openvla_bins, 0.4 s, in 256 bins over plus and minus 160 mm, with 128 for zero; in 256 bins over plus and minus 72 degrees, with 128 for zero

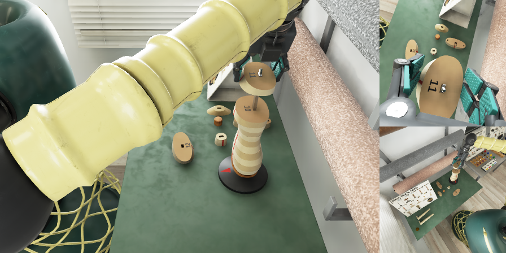R 147 -126 695, -1 41 91, 100 0 1, 75. Base. Camera 698, 1 -75 -66

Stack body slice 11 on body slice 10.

128 148 145 128 128 128 141 128 128 128
